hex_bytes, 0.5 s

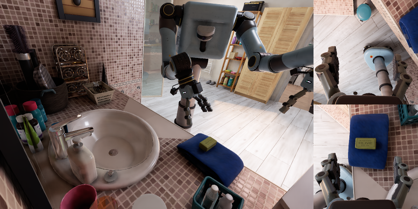R 200 305 484, 44 84 -32, -72 12 -68, 104. L 544 235 450, 0 100 0, -100 0 0, 104. Camera 458, 4 47 88, 100 -9 0

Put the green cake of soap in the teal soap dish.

8387F8AEF7F88387EF1D8800800800800800800000
